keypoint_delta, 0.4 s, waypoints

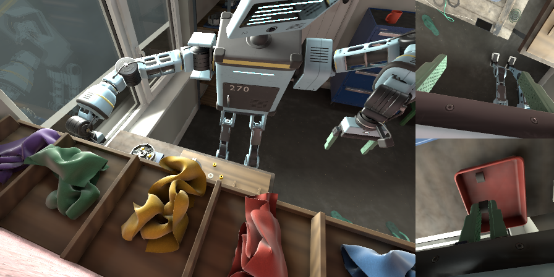R -512 787 554, 0 100 0, -35 0 -94, 13. L 477 563 430, 0 100 0, -98 0 18, 110. Base. Camera 1685, -1 76 65, 100 1 0

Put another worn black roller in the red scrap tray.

R501511500496500496500500504 L500500500 B499500500
